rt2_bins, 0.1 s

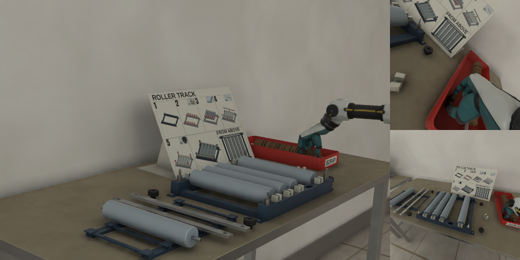R 447 -638 34, 0 0 -100, 95 -30 0, 14, tips 16 26 124, 16 66 125, 6 45 63, -10 43 56, -22 41 51. Base. Camera 348 1508 532, 24 -95 -19, -97 -25 5

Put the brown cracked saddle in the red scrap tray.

0 128 128 128 128 128 128 205 128 126 128 128 130 128 128 128 128 128 128 128 128 128 128 128 128 128
